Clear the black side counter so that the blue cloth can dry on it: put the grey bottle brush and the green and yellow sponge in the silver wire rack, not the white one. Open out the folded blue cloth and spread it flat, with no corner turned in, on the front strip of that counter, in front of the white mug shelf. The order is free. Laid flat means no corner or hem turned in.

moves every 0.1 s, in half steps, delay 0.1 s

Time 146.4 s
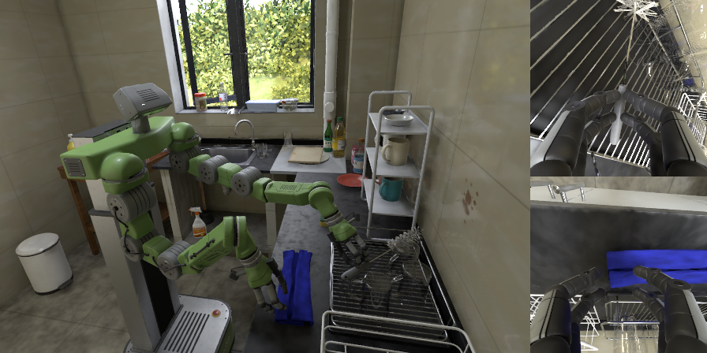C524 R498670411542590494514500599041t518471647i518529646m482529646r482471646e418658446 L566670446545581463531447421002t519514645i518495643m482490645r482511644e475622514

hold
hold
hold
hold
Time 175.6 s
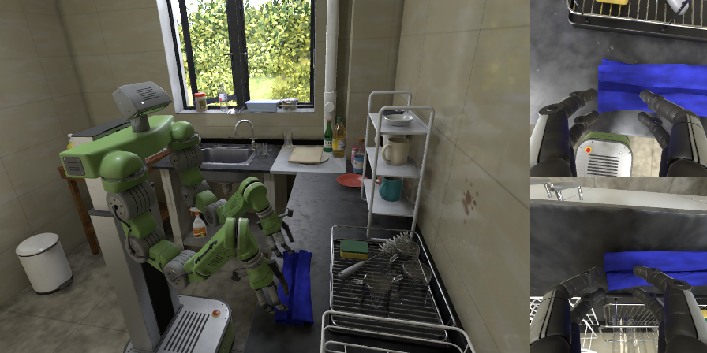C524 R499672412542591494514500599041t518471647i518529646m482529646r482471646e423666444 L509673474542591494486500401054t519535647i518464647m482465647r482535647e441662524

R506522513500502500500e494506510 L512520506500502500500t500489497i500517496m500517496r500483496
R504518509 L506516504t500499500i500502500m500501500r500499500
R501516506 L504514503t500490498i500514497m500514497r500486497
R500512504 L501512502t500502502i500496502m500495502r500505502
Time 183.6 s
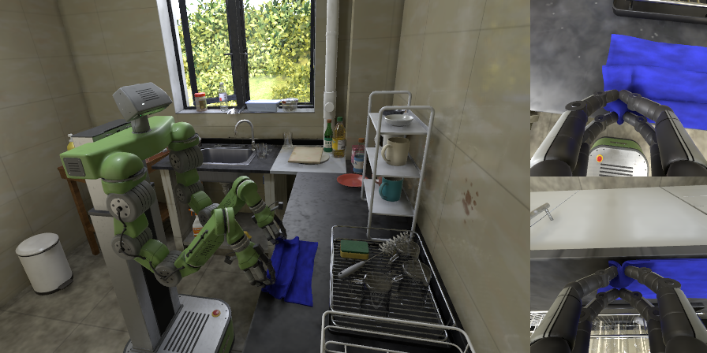C524 R491679440549586488523500597013t518488645i518517645m482509645r482491645e407679460 L505679498550586493486501401003t519510645i518491645m482490645r482516646e430675541

Rt500486500 Lt500514501m500483501
Rt500496500i500504500 Li500494500m500494500r500505500
R498498501 Lr500500501
Lm500501500r500499500
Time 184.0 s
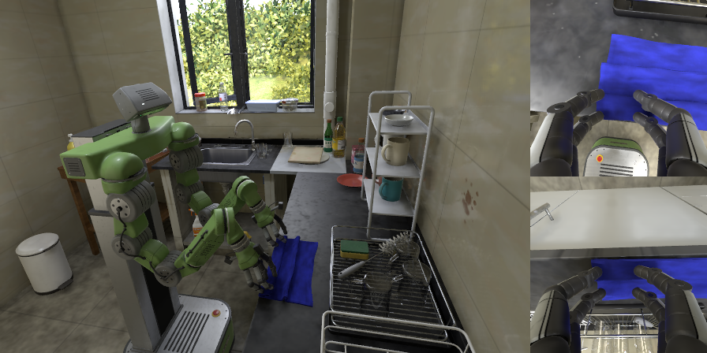C524 R491679439549586488523500597043t518470646i518530646m482528647r482472647e407679460 L505679498550586494486501401040t519528647i518472647m482470646r482530646e430675541

Lr500499500
hold
hold
R503488501501500502500 L503490501498500501500
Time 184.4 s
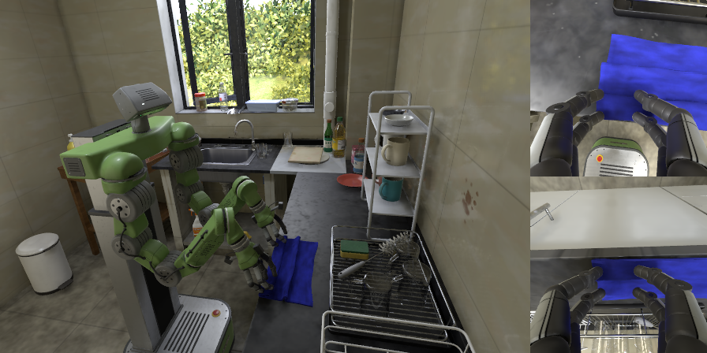C524 R491679439549586488523500597043t518471646i518529646m482529647r482471647e407678460 L505679498550586494486501401041t519529647i518471647m482471646r482529646e430675541

R511468499502500504500 L510470497499500503500
R528454493500500504500 L526454494500500504500
R552452488501500506500e559442485 L550450489501500506500e524474486
R575464484501500506500 L575462484499500507500
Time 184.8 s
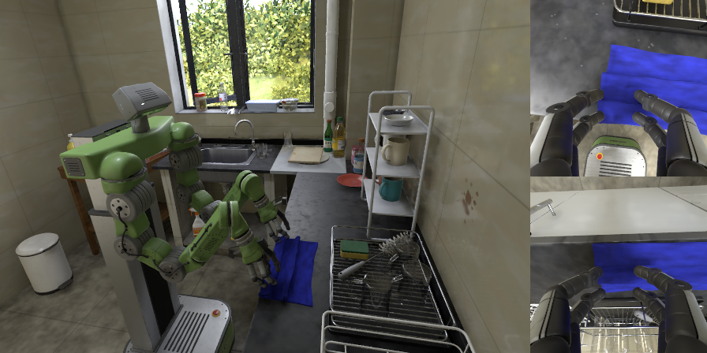C524 R495672438546588489523501597042t518471646i518529646m482529647r482471647e412673459 L509672497548588493486500401041t519529647i518471646m482471646r482529646e434671539

R589486482503500505500 L592484478500500509500
R594504479502500504500 L596504478501500506500
R592506478501500502500 L592506480501500502500
R575504484501500502500 L575504484498500501500
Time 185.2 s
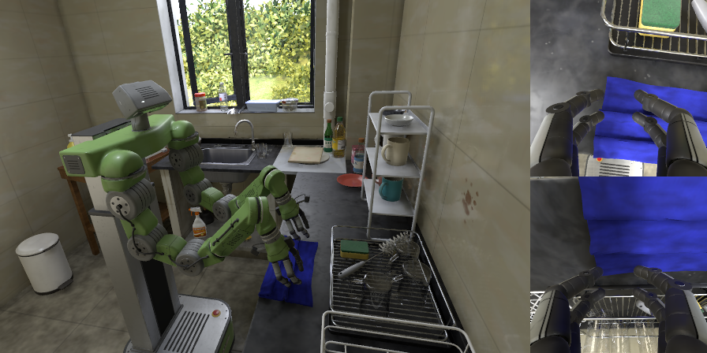C524 R515670434542590490523500597042t518471646i518529646m482529647r482471647e429663455 L528670492542590494486500401042t519529647i518471646m482471646r482529646e449660532

R553502490 L553502490498500501500
R531500494 L531502494
L511500499
R500498500
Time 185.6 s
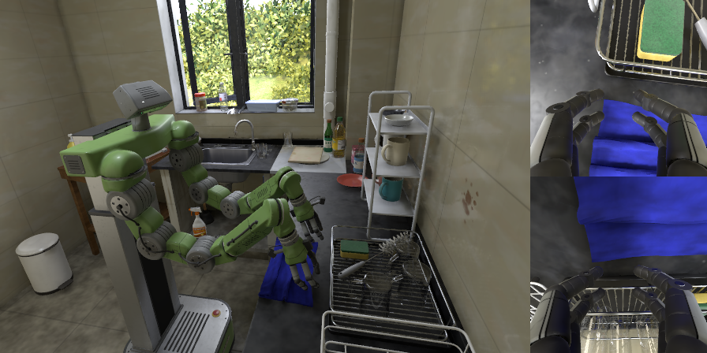C524 R525671431541591491523500597042t518471646i518529646m482529647r482471647e439659453 L539671490541591494486500401042t519529647i518471646m482471646r482529646e458655529

hold
hold
R497514493500494500500 L501512497500508500500
R495526485500490500500 L502524495500516500500
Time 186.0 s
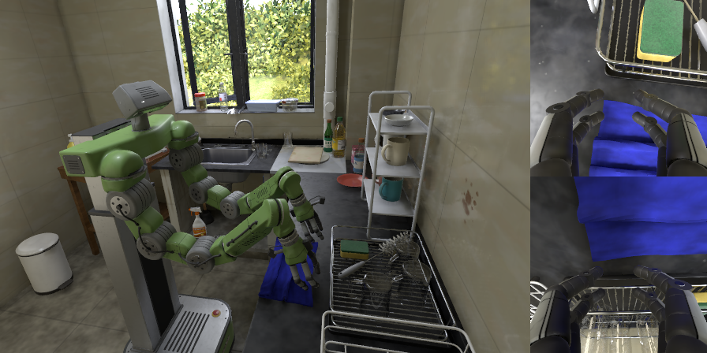C524 R525671431541591491523500597042t518471646i518529646m482529647r482471647e439659453 L539671490542591494486500401042t519529647i518471646m482471646r482529646e458656529

R493532481500488500500 L502530495500520500500
R494530483500488500500 L502530495499520498500e502526508
R495526489 L501528497499514498500
R496522497 L500522500
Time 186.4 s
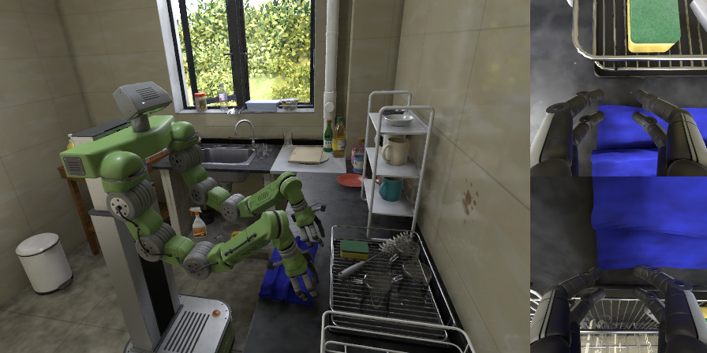C524 R524679427541591494514500599042t518471646i518529646m482529647r482471647e437663450 L540678488541591488472500404042t519529647i518471646m482471646r482529646e458660531

R497516499 L500516500500502500500
R498514501 L497516504
R498508501 L497510504
hold
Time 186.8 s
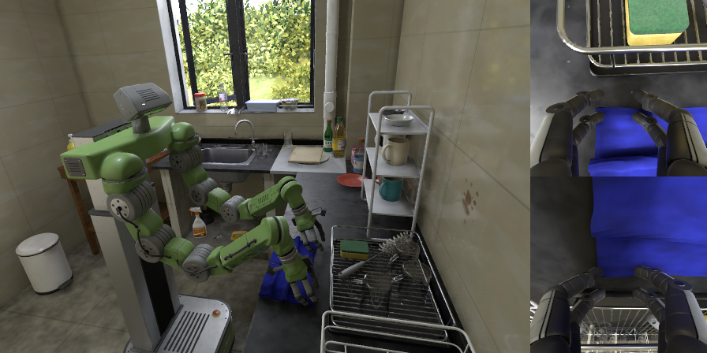C524 R524682427542591494514500599042t518471646i518529646m482529647r482471647e436666450 L540682488540591487470500405042t519529647i518471646m482471646r482529646e457662531

R498502501498498501500
Ri500500501
hold
Rt501502501i500498501m500497500r500503500 Lt500497500i500503500m500502500r500498500
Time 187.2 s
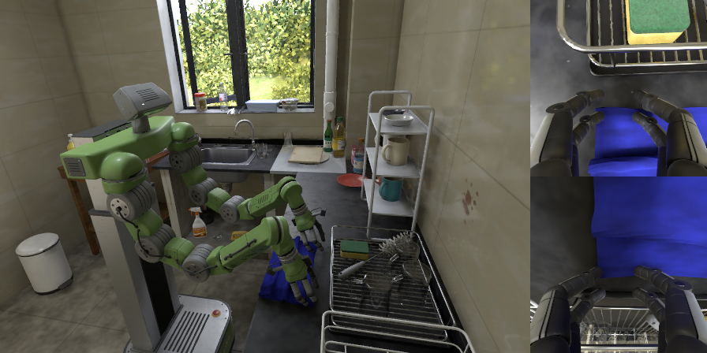C524 R524682427542591494513500599042t518471646i518529646m482529647r482471647e436666450 L540682488540591487470500405042t519529647i518471646m482471646r482529646e457662531

Rt500504500i500495500m500495500r500505500 Lt500495500i500505500m500504500r500495500
Rt500505500m500495500r500505500 Lt500495500m500504500
Rt500506500i500495500m500495500r500505500 Lt500495500i500505500m500504500r500495500
Rt500505500i500495500m500495500r500505500 Lt500495500i500505500m500504500r500495500
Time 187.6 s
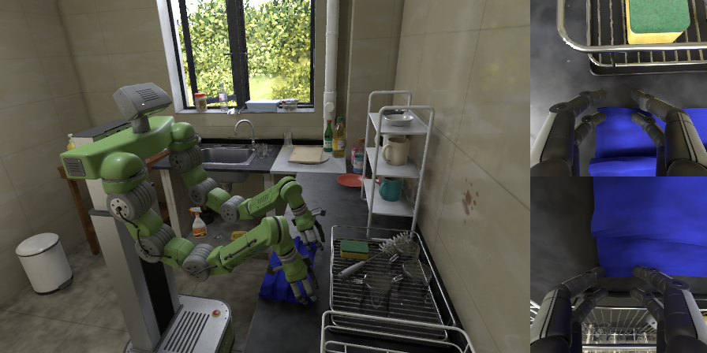C524 R524682427542591494513500599036t518475647i518527647m482524647r482476647e436665450 L540682488540591487470500405032t519524647i518476646m482474646r482527647e457662531

Rt500505500i500495500m500495500r500505500 Lt500495500i500505500m500504500r500495500
Rt500505500i500494500m500495500r500505500 Lt500495500i500505500m500504500r500495500
Rt500505500m500495500r500505500 Lt500495500i500505500m500504501r500494500
Rt500505500i500494499m500495500r500505500 Lt500495500i500505500m500504501
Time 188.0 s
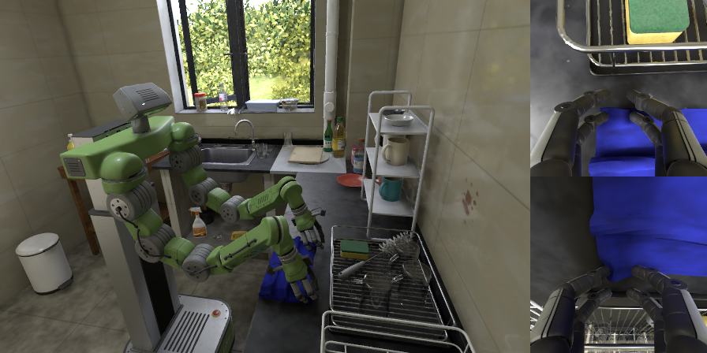C524 R524682427542591494513500599028t518482647i518526647m482518647r482482647e436665450 L540682488540591487470500405020t519518647i518482646m482478646r482525647e457662531

Rt500505500i500493499m500495500r500505500 Lt500495500i500505500m500504500r500493499
Rt500505500i500498499m500495500r500505500 Lt500495500i500505500m500506500r500493499
Rt500505500m500495500r500505500 Lt500495500i500505500m500505500r500493499
Rt500505500m500495500r500505500 Lt500495500i500505500m500505500
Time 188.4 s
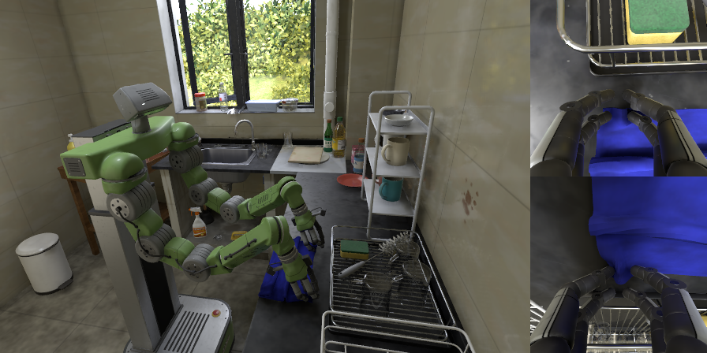C524 R524682427542591494513500599021t518488647i518525647m482513647r482488647e436665450 L540682488540591487470500405008t519511647i518487647m482483647r482522647e457662531

Rt500505500i500499500m500495500r500505500 Lt500495500i500505500m500505500r500493499
Rt500505500i500499500m500494500r500505500 Lt500495500i500505500m500505500r500493499
Rt500505500m500494500r500505500 L499502503t500495500i500505500m500505500r500498499
Rt500505500m500494500r500506500 Lt500494500i500506500m500505500
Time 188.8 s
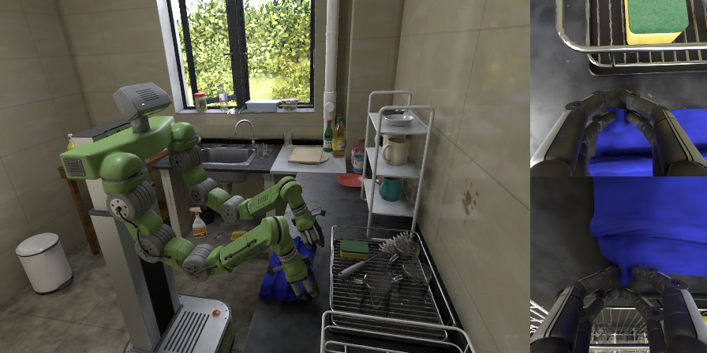C524 R524682427542591494513500599016t518494647i518526647m482507647r482493647e436665450 L540682488540591487470500405000t519506647i518492647m482489647r482520648e457662531

Rt500505500m500493499r500507499 Li500507499m500505500
Rt500505498i500491498m500490495r500510495 Li500508499m500505500
Rt500514492i500475492m500475486r500525486 Li500508498m500505500r500498499
Rt500521486i500463483m500464475r500536475 Lm500505500
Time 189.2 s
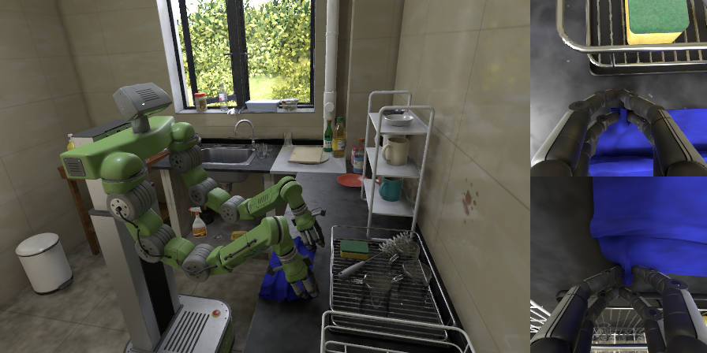C524 R524682427542591494513500599007t518501645i518524647m482505648r482494648e436665450 L540682488540591487470500405000t519505649i518492649m482495647r482521647e457662531

Rt500520486i500464482m500461472r500538473 Lt500494497i500508496m500501499r500497499
Lt500488494i500517492m500509495r500487496
Rt500519487m500462473 Lt500480489i500529484m500519488r500474490
Lt500472482i500540472m500529479r500464481
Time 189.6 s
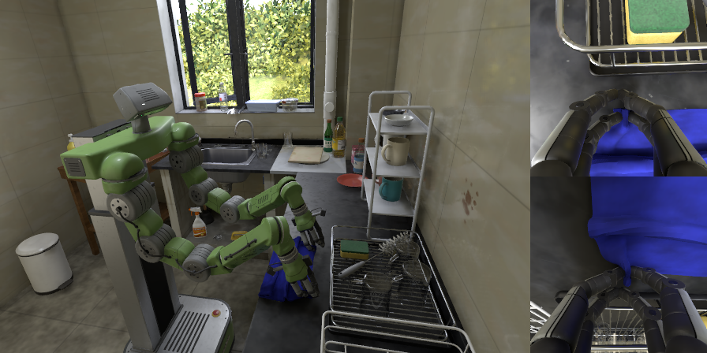C524 R524682427541591494513500599001t518503644i518521645m482504647r482495647e436666450 L540682488540591487470500404000t519504648i518493649m482500645r482520646e457662531

Lt500471482i500541471m500529479r500464481
Lt500472482
Li500541471
hold
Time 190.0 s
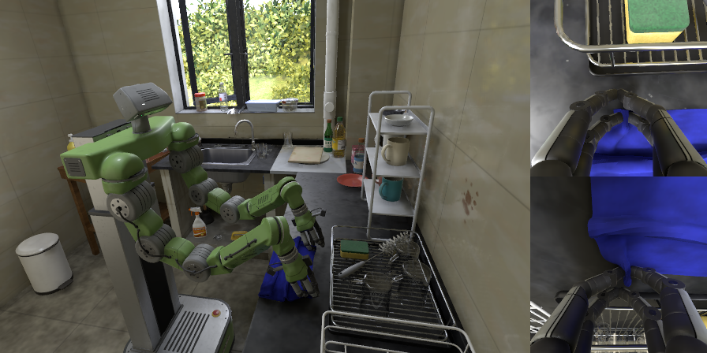C524 R524682427541591494513500599001t518503644i518521645m482504647r482495647e436666450 L540682488540591487470500404000t519503647i518493649m482501644r482518646e457663531

hold
hold
hold
hold
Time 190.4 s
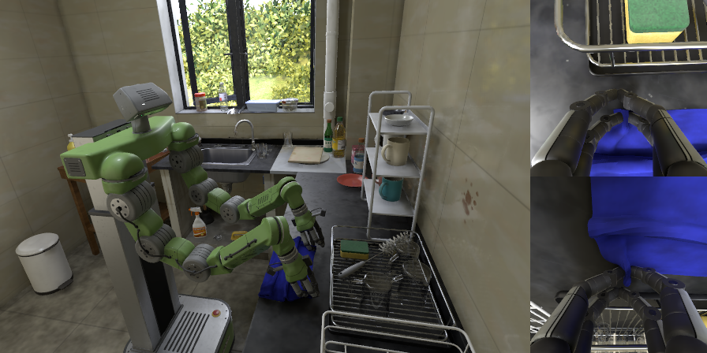C524 R524682427541591494513500599001t518503644i518521645m482504647r482495647e436666450 L540682488540591487470500404000t519503647i518493649m482501644r482518646e457663531

hold
hold
hold
hold
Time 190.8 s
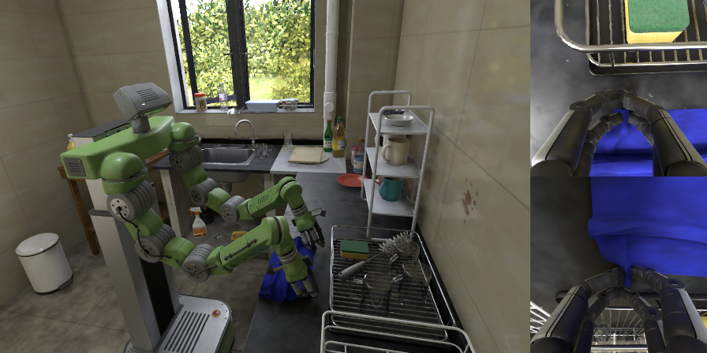C524 R524682427541591494513500599001t518503644i518521645m482504647r482495647e436666450 L540682488540591487470500404000t519503647i518493649m482501644r482518646e457663531

hold
hold
hold
hold
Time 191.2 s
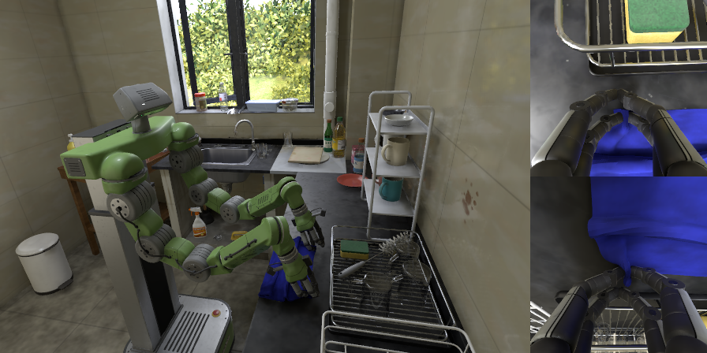C524 R524682427541591494513500599001t518503644i518521645m482504647r482495647e436666450 L540682488540591487470500404000t519503647i518493649m482501644r482518646e457663531

hold
hold
hold
hold
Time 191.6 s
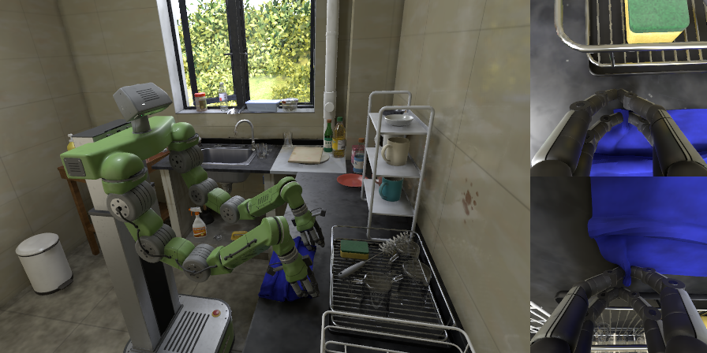C524 R524682427541591494513500599001t518503644i518521645m482504647r482495647e436666450 L540682488540591487470500404000t519503647i518493649m482501644r482518646e457663531

hold
hold
hold
hold
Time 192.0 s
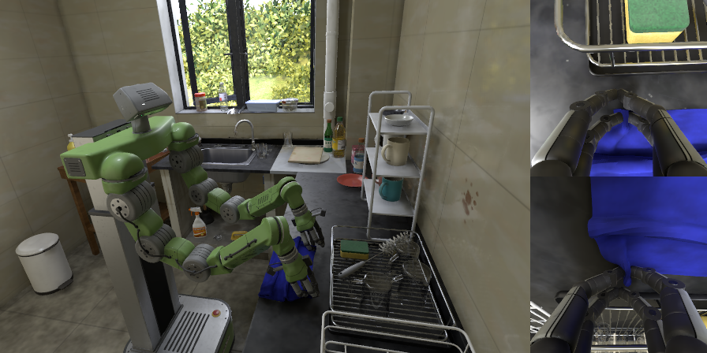C524 R524682427541591494513500599001t518503644i518521645m482504647r482495647e436666450 L540682488540591487470500404000t519503647i518493649m482501644r482518646e457663531

hold
hold
hold
hold
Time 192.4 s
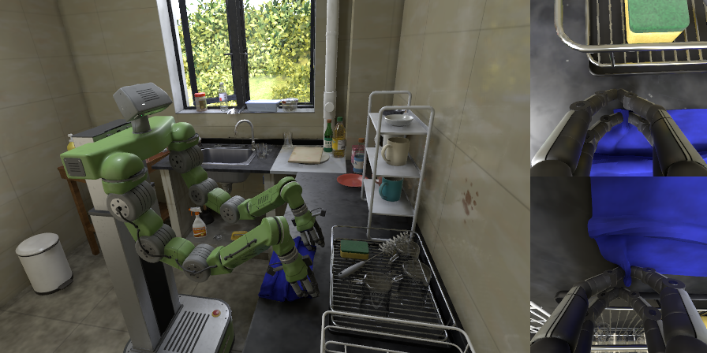C524 R524682427541591494513500599001t518503644i518521645m482504647r482495647e436666450 L540682488540591487470500404000t519503647i518493649m482501644r482518646e457663531

R495476507497500495500 L496476511499500494500
R491450518497500490500 L492448521497500490500
R488422530498498486500 L486420531496500487500
R486402536499498483500 L482402537497500484500
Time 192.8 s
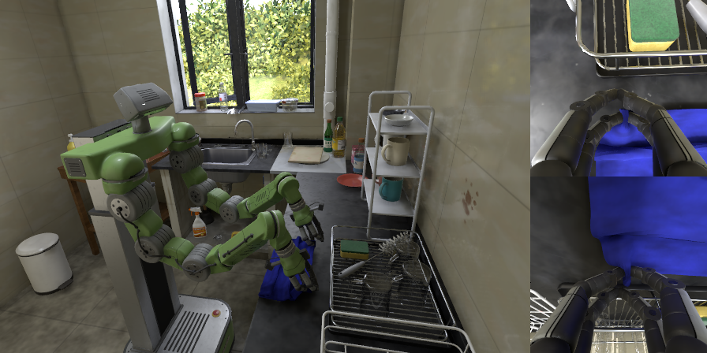C524 R523675430546589494513500599001t518503644i518520645m482504647r482495647e435665451 L539675491544588486470500405000t519503647i518493649m482501644r482518646e456663532

R485394538498498481500 L483396539496500482500
R485394538498498481500 L485396538496500482500
R485396538498498481500 L485396538496500482500
R486396540498498481500 L483396539496500482500
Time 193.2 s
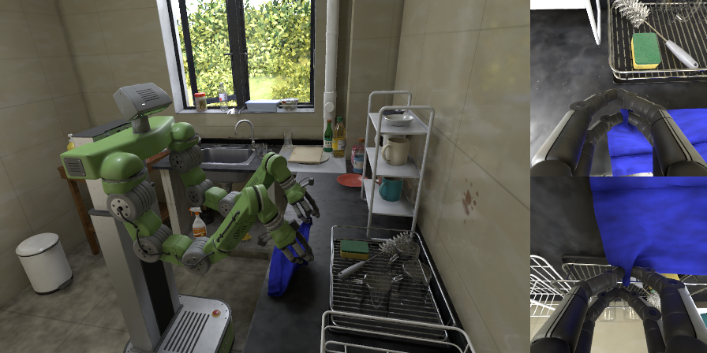C524 R521653438558581493512500599001t518503644i518520645m482504647r482495647e435661453 L536653498556581482470500405000t519503647i518493649m482501644r482518646e455659535

R485400547496496482500 L482400546497500484500
R485406556497496484500 L480408556497498484500
R485416570499496485500 L480418569496496487500
R483428581498496487500 L482430582497494488500
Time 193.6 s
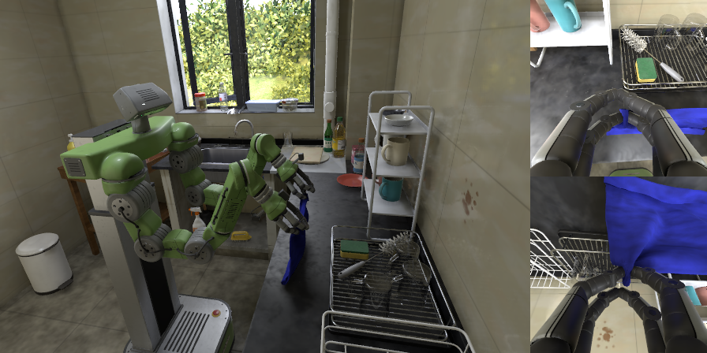C524 R518632449568573493510500600001t518503644i518520645m482504647r482495647e437653458 L533632509566573480471500404000t519503647i518493649m482501644r482518646e455652538

R482446593498494492500 L484446592498490492500
R484458601500494496500 L483460599500488496500
R484470605501494497500 L483472603501486497500
R484480605500492496500 L484478605501486497500
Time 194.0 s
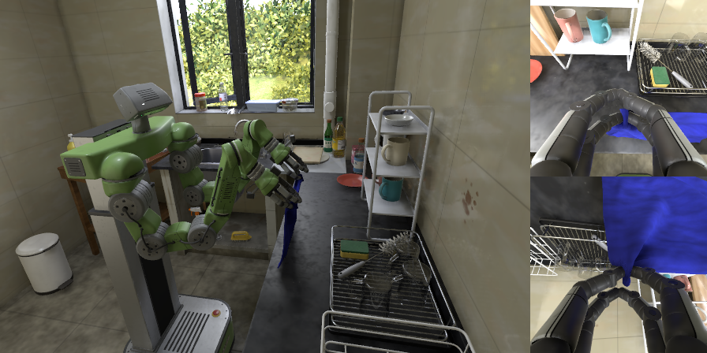C524 R515621469572569495506500600001t519503644i518520645m482504647r482495647e437647468 L529621529571569484478500402000t519503647i518493649m482501644r482518646e454648547

R484484605500492496500 L485482607501486497500
R484484605501492497500 L484484605501486497500
R485482607501492497500 L484484605501486497500
R484482605500494496500 L484482605501486497500
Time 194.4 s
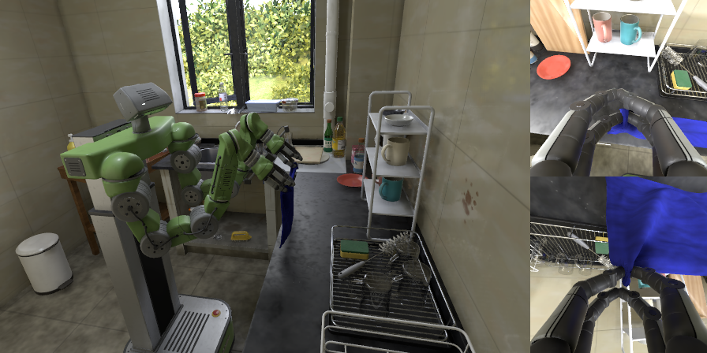C524 R513618492574567500500500600001t519503644i518520645m482504647r482495647e435645481 L527617553574567492488501401000t519503647i518493649m482501644r482518646e451646559

R484484605500494496500 L484484605499484498500
R483484603500492496500 L484484605500484496500
R483484599501492497500 L484482601500486496500
R484484592501492497500 L484484592501488497500
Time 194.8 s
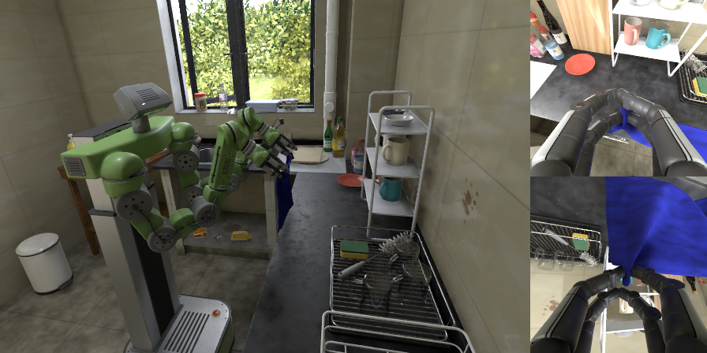C524 R510614516576565503495501600001t519503644i518520645m482504647r482495647e433643495 L524614577576565499499500400000t519503647i518493649m482501644r482518646e449645570

R489486570 L487488570501490497500
R490492545501496497500 L491492546
R493496519 L496494520502496499500
Re490490494 Le480490494
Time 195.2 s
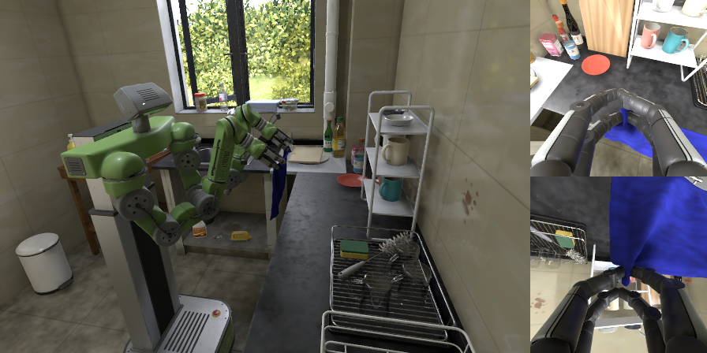C524 R508612530576564506492501600001t519503644i518520645m482504647r482495647e432640504 L522612591577564503504500400000t519503647i518493649m482501644r482518646e449644579

R498498496e489494492
Re493496495 L495496498
hold
L498500501
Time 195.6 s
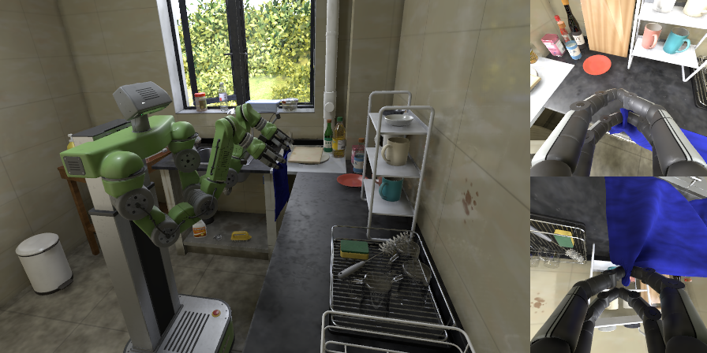C524 R508612530577564506492500600001t519503644i518520645m482504647r482495647e430639503 L522612591577564504505501400000t519503647i518493649m482501644r482518646e446642578

hold
hold
hold
hold
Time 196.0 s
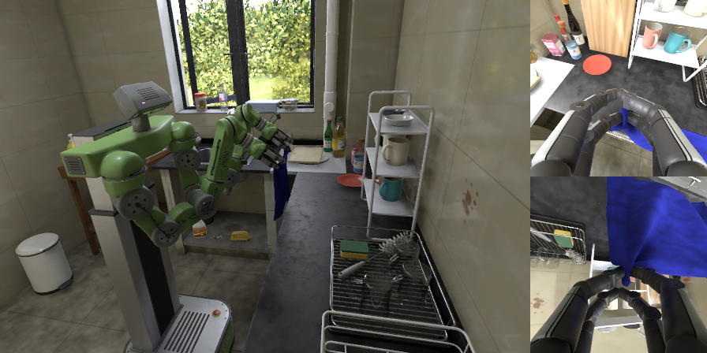C524 R508612530577564506492500600001t519503644i518520645m482504647r482495647e430639503 L522612591577564504505501400000t519503647i518493649m482501644r482518646e446642578

hold
hold
hold
hold
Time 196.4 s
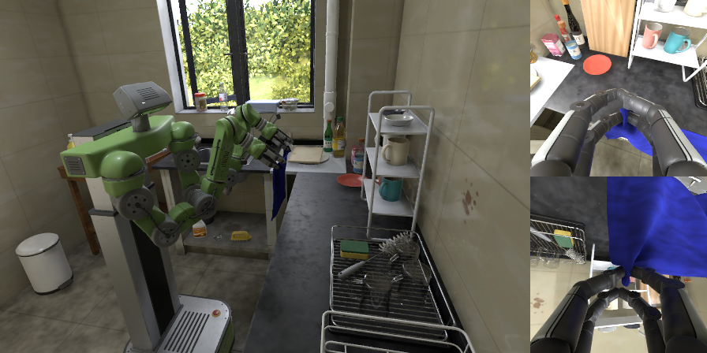C524 R508612530577564506492500600001t519503644i518520645m482504647r482495647e430639503 L522612591577564504505501400000t519503647i518493649m482501644r482518646e446642578

hold
hold
hold
hold
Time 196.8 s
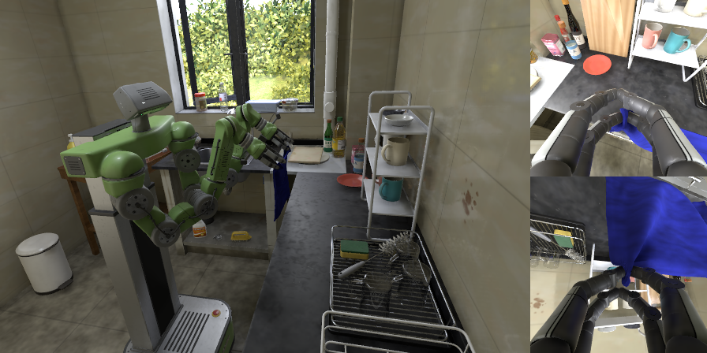C524 R508612530577564506492500600001t519503644i518520645m482504647r482495647e430639503 L522612591577564504505501400000t519503647i518493649m482501644r482518646e446642578

hold
hold
hold
hold
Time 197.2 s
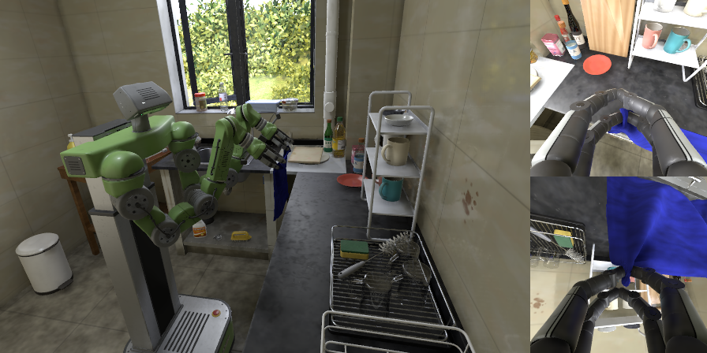C524 R508612530577564506492500600001t519503644i518520645m482504647r482495647e430639503 L522612591577564504505501400000t519503647i518493649m482501644r482518646e446642578

hold
hold
hold
hold
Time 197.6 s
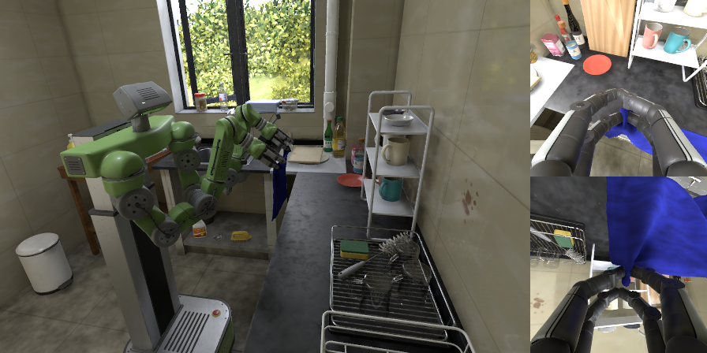C524 R508612530577564506492500600001t519503644i518520645m482504647r482495647e430639503 L522612591577564504505501400000t519503647i518493649m482501644r482518646e446642578

hold
hold
hold
hold
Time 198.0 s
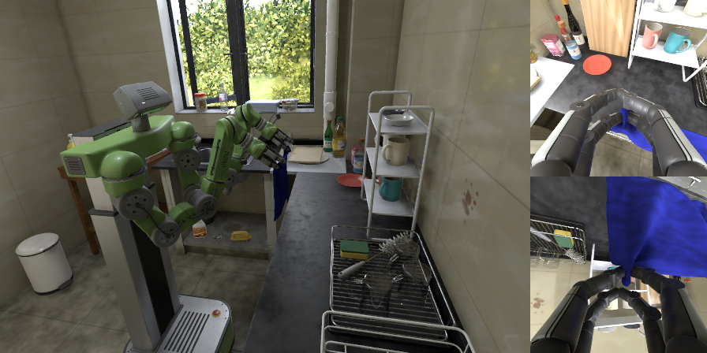C524 R508612530577564506492500600001t519503644i518520645m482504647r482495647e430639503 L522612591577564504505501400000t519503647i518493649m482501644r482518646e446642578

hold
hold
hold
hold
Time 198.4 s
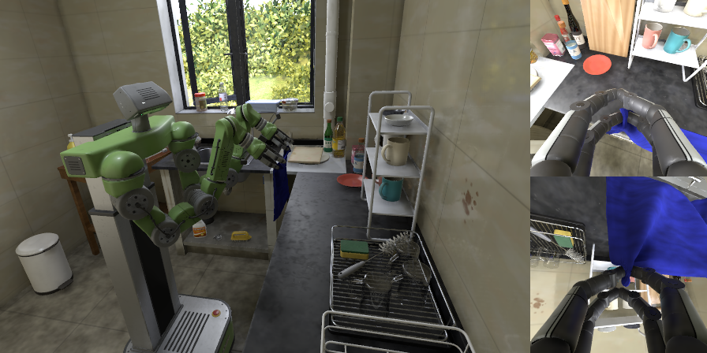C524 R508612530577564506492500600001t519503644i518520645m482504647r482495647e430639503 L522612591577564504505501400000t519503647i518493649m482501644r482518646e446642578

hold
hold
hold
hold
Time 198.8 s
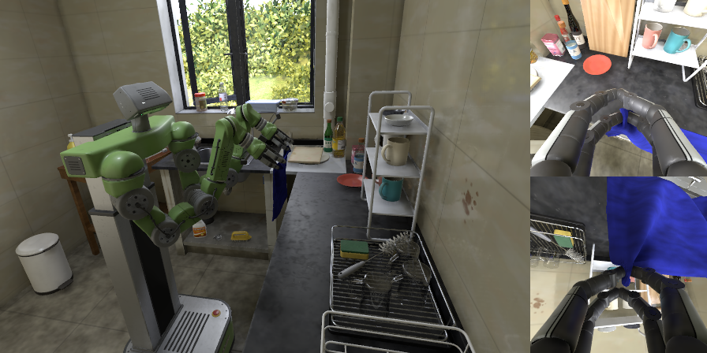C524 R508612530577564506492500600001t519503644i518520645m482504647r482495647e430639503 L522612591577564504505501400000t519503647i518493649m482501644r482518646e446642578

hold
hold
hold
hold
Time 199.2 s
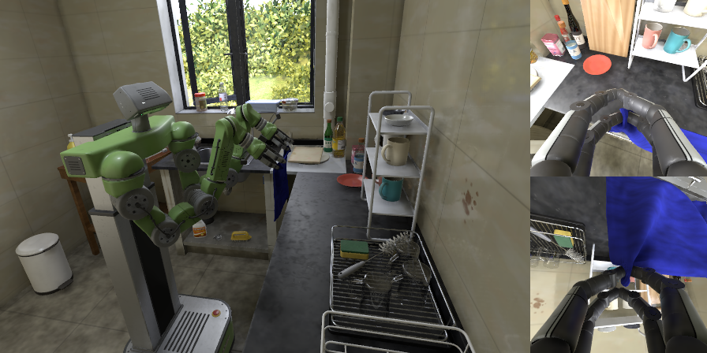C524 R508612530577564506492500600001t519503644i518520645m482504647r482495647e430639503 L522612591577564504505501400000t519503647i518493649m482501644r482518646e446642578

hold
hold
hold
hold
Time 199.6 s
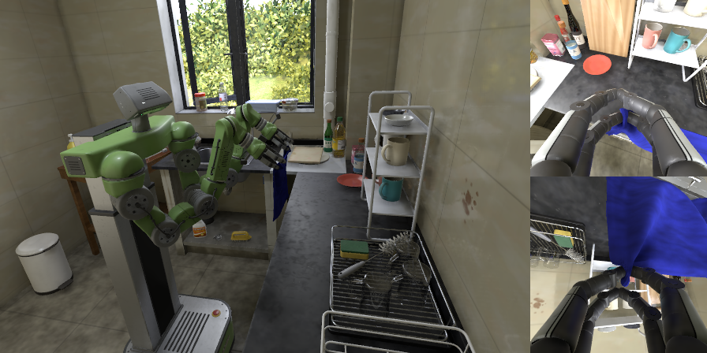C524 R508612530577564506492500600001t519503644i518520645m482504647r482495647e430639503 L522612591577564504505501400000t519503647i518493649m482501644r482518646e446642578

hold
hold
hold
hold
